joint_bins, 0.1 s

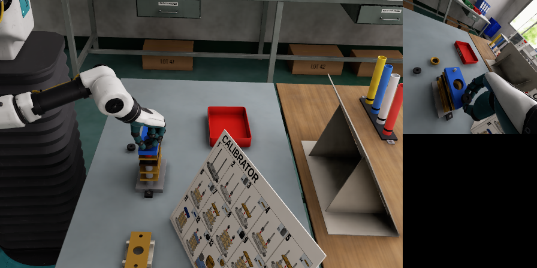R joints 5 59 109 73 -68 -20, 447 -394 969, 0 0 -100, 81 59 0, 18, tips 14 30 124, 24 65 126, 6 61 125, -10 43 56, -22 42 51. Torso joints 400. Base. Camera 498 -1347 1683, 8 81 -58, 100 -8 3

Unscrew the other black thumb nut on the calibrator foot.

135 125 122 135 118 110 9 128 128 128 128 128 128 128 128 128 128 128 128 128 128 128 128 128 128 128
